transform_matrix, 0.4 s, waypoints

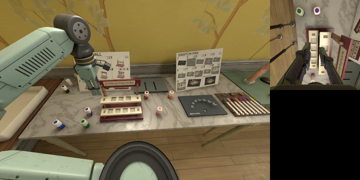R 523 213 238, 0 1 -100, 99 15 0, 22. Base. Camera 237 7 547, 70 6 -72, 9 -100 0
matrix: -0.150 0.989 -0.004 0.523 0.989 0.150 0.012 0.213 0.012 -0.002 -1.000 0.238; gripper: 0.022
base: 0.000 0.000 0.000

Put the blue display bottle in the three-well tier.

matrix: -0.150 0.989 -0.004 0.523 0.989 0.150 0.011 0.213 0.011 -0.002 -1.000 0.238
base: -0.028 0.063 0.000
